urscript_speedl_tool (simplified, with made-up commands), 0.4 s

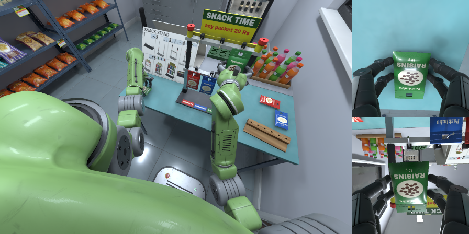R 241 320 420, 40 23 88, -91 0 42, 70, tips 19 -44 146, 18 42 146, -18 42 146, -18 -43 146. L -222 627 606, 0 100 0, -40 0 -92, 70, tips 18 45 147, 18 -41 146, -18 -42 146, -18 44 147. Base. Camera 644, 0 86 51, 100 0 0

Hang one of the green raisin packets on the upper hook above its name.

right: speedl(in_tool([-0.002, -0.002, 0.026, 0.00, -0.10, 0.00]), a=5)
right: rq_move(144)
right: set_thumb([0.000, 0.000, 0.000])
right: set_index([0.000, 0.000, 0.000])
right: set_middle([0.000, 0.000, 0.000])
right: set_ring([0.000, 0.000, 0.000])
left: speedl(in_tool([0.000, 0.000, 0.000, 0.00, 0.00, 0.00]), a=5)
left: rq_move(144)
left: set_thumb([0.000, 0.000, 0.000])
left: set_index([0.000, 0.000, 0.000])
left: set_middle([0.000, 0.000, 0.000])
left: set_ring([0.000, 0.000, 0.000])
set_base([0.000, 0.000, 0.000])
